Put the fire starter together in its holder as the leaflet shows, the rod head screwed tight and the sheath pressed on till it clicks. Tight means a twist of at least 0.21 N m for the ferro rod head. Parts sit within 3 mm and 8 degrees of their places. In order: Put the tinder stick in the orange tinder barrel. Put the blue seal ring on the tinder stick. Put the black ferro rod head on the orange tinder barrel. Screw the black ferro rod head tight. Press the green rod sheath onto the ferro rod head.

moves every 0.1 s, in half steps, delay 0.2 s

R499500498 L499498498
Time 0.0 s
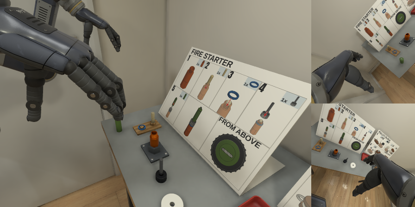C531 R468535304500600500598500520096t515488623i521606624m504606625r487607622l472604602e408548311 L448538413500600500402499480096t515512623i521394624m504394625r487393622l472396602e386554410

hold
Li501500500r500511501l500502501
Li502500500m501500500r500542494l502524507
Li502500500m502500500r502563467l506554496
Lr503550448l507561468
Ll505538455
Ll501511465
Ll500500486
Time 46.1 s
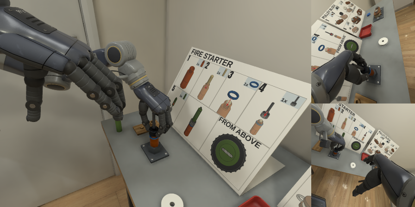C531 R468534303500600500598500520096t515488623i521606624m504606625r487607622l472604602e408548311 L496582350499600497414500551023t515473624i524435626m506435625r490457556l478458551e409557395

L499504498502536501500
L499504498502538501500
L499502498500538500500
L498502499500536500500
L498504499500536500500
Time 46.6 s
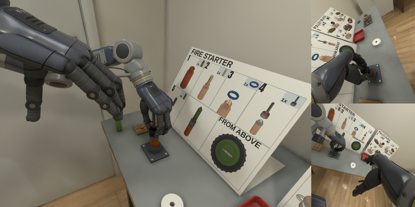C531 R468534303500600500598500520096t515488623i521606624m504606625r487607622l472604602e408548311 L496583350498600498432500573023t515473624i524435626m507435625r490457556l478458551e413554396

L498504499500538500500
L498504499502538501500e528474496
L498504499502538501500
L498504499500536500500
L498504499500536500500
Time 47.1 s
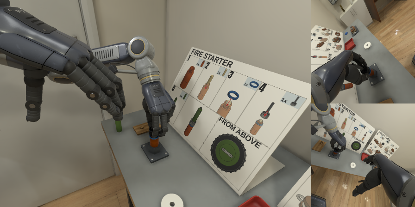C531 R468534303500600500598500520096t515488623i521606624m504606625r487607622l472604602e408548311 L496583350498600499461500592023t515473624i524435626m507435625r490457556l478458551e419548394

L498504499502538501500
L498504499502538501500
L498504499500536500500
L498504499500536500500
L498504499502538501500
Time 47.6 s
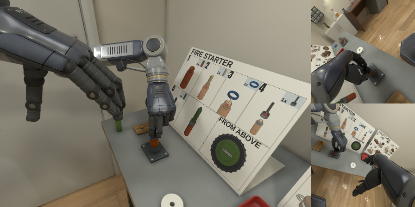C531 R468534303500600500598500520096t515488623i521606624m504606625r487607622l472604602e408548311 L496583350498600500495500600023t515473624i524435626m507435625r490457556l478458551e427542390

L500504500502538501500
L500504500502538501500
L498504499502536501500
L498504499500536500500
L500504500500534500500
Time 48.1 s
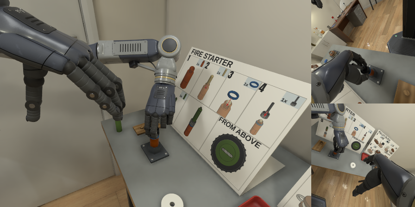C531 R468534303500600500598500520096t515488623i521606624m504606625r487607622l472604602e408548311 L496583349497600501530500596023t516473624i524435626m507435625r490457556l478458551e435535381

L498504499502522501500
hold
hold
Lt499487497i499508498m500505499
L498504499501500498500t500496499i500503499m500502499
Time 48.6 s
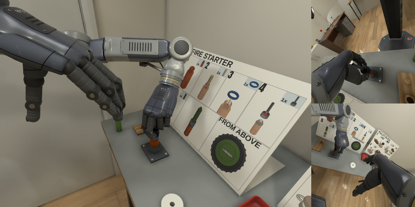C531 R468534303500600500598500520096t515488623i521606624m504606625r487607622l472604602e408548311 L496583349497600501548500588023t516473624i524435626m507435625r490457556l478458551e439530375

Lt500501500i500499500m500499500
Lt500502500i499498500m500498500
Lt500503500i499497500m500497500
Lt500504500i500496500m500496500
L498498499t500504500i500494500m500494500r500502504l501502502
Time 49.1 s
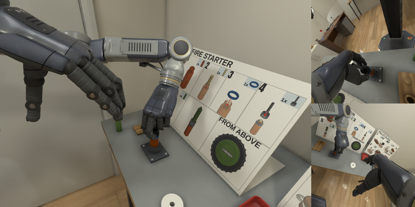C531 R468534303500600500598500520096t515488623i521606624m504606625r487607622l472604602e408548311 L497583349498600501548500588027t516475624i524432626m507433625r490457556l478458551e439531376

Lt499503500i500496500l501503503
Lr500502507l500502505
Lr500500504
Lr500500504l500500502
Li500501500l501500502
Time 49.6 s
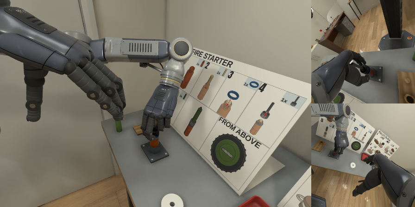C531 R468534303500600500598500520096t515488623i521606624m504606625r487607622l472604602e408548311 L497583350498600502548500588038t515479624i524427626m507427625r490459562l478461555e439531376

Lr500500502
Lr500500502l500500502
Ll500500502
Lr500501501
hold
L496500499
L494500498
hold
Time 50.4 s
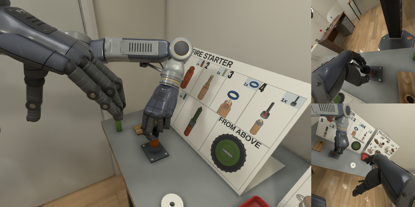C531 R468534303500600500598500520096t515488623i521606624m504606625r487607622l472604602e408548311 L497583350498600502548500588037t515480624i524428626m507427625r490460566l479461559e439531376

hold
hold
L496498499499490498500
L496496499497478495500e477520537
L496496499499464496500
L496498499498452499500
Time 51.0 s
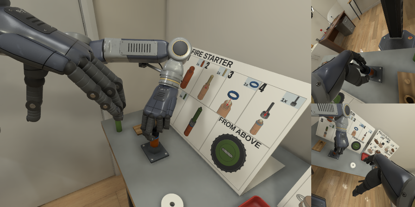C531 R469534303500600500598500520096t515488623i521606624m504606625r487607622l472604602e408548311 L496583350499600501543500590037t515480624i524428626m507427625r490460566l479461559e436534381

L496498499498440499500
L498498499500430500500e445544546
L498498499500426500500
L497498497500426500500
L497498497500426500500
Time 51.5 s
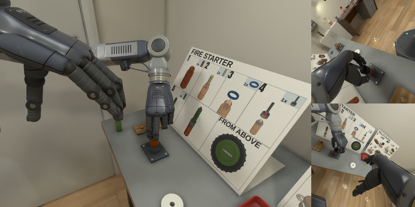C531 R468534303500600500598500520096t515488623i521606624m504606625r487607622l472604602e408548311 L496583350500600501490499599037t515480624i524428626m507427625r490460566l479461559e422545393

L497498497500426500500
L497498497500424500500e459530511
L499498498500424500500
L499500496500426500500
L499500496500426500500
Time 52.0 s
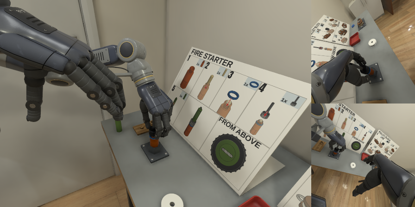C531 R468534303500600500598500520096t515488623i521606624m504606625r487607622l472604602e408548311 L496583350500600500427499568037t515480624i524428626m507427625r490460566l479461559e410555397

L497500495500424500500
L497500495500424500500
L499500498502426501500e521508473
L499498498502426501500
L499498498502424501500
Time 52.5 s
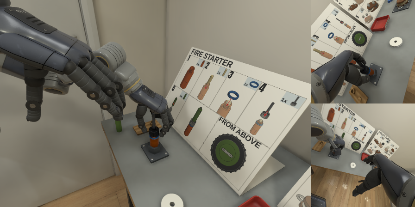C531 R468534303500600500598500520096t515488623i521606624m504606625r487607622l472604602e408548311 L496583350500600499400500503037t515480624i524428626m507427625r490460566l479461559e410561391

L499500498502426501500
L499500498500436500500e540488464
L499500498499446502500
L499498498501460502500
L499498498502472501500
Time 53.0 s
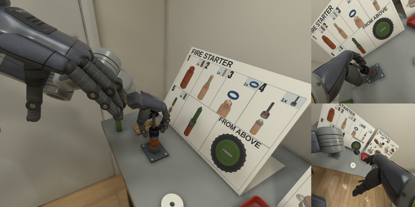C531 R468534303500600500598500520096t515488623i521606624m504606625r487607622l472604602e408548311 L496583349500600499419500441037t515480624i524428626m507427625r490460566l479461559e419560381

L498498499502486501500
L498498499500496500500
hold
hold
L499500498
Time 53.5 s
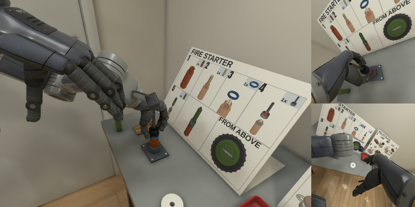C531 R468534303500600500598500520096t515488623i521606624m504606625r487607622l472604602e408548311 L496583349500600500431500427037t515480624i524428626m507427625r490460566l479461559e421559378

hold
L499500498
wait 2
Lt500496500i500506500m500504500
Lt500495500m500505500
Li500507499m500505500
Lt500496500i500507499m500505500
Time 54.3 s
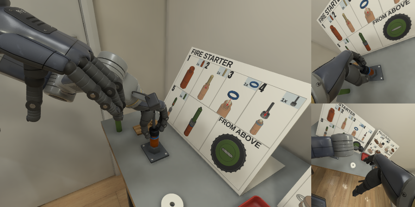C531 R468534303500600500598500520096t515488623i521606624m504606625r487607622l472604602e408548311 L496583349500600500431500428031t515477624i524432626m507430625r490460566l479461559e421559378

Lt500496500i500502500m499500500
L499498498t500496500m500499500
Lt500495499i499503499m500503499
Lt501489497i499508498m500507498r500500497l500500498
Lt501484495i498511497m499510497l501500497
Lr500500497
Lt501483495i498511497m500509497r500500497l501499497
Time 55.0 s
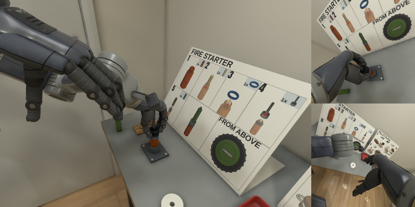C531 R468534303500600500598500520096t515488623i521606624m504606625r487607622l472604602e408548311 L496583349500600500431500428024t515473624i524434626m506433625r491460564l479461558e421559378

hold
Lr500500497l500500498
Li499510497r499500497l500500498
hold
Lr500499497l500499498
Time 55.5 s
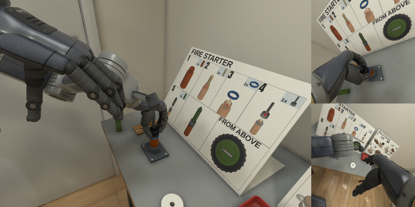C531 R468534303500600500598500520096t515488623i521606624m504606625r487607622l472604602e408548311 L496583349500600500431500428023t515472624i524435626m506433625r490460560l479460554e421559378

L496496499
hold
Lr499499499l500499499
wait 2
L496498499500508500500r500498499
L498498499500518500500
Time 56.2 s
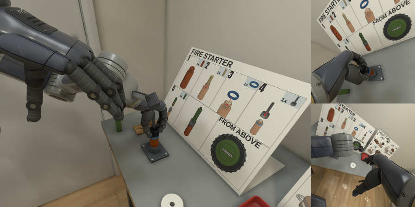C531 R469534303500600500598500520096t515488623i521606624m504606625r487607622l472604602e408548311 L496583350500600500431500428023t515472624i524435626m506433625r490459557l478459551e421559378

L498496499500530500500
L496496499500540500500
L496498501500550500500e473502536
L498498501500558500500
L498496501500562500500
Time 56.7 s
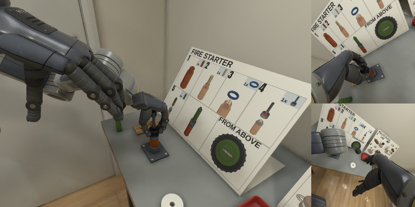C531 R469534303500600500598500520096t515488623i521606624m504606625r487607622l472604602e408548311 L496583350500600500412499453023t516472624i524435626m506434625r490457556l478459551e416560384

L498496501500564500500
L498498499500564500500
L498498501501562498500e481490530
L498498501498562499500
L498498501500562500500
